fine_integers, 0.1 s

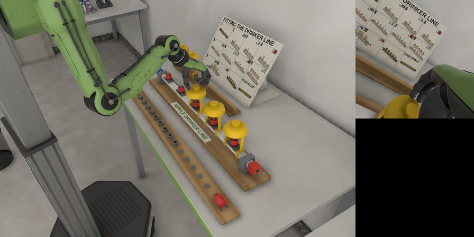R 464 -261 181, 0 0 -100, 94 -35 0, 44, tips 15 17 124, 24 77 125, 7 76 125, -10 40 66. Base. Camera -183 -948 786, 48 61 -63, 75 -66 -7
46437,-26149,18142,25785,17912,-39,4440,1489,1708,12446,2380,7650,12535,653,7646,12534,-1010,4022,6555,0,0,0

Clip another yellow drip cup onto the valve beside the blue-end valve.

46483,-26131,18432,25827,17868,-32,4414,1502,1690,12445,2364,7706,12529,658,7655,12531,-1011,4004,6602,3,0,-4
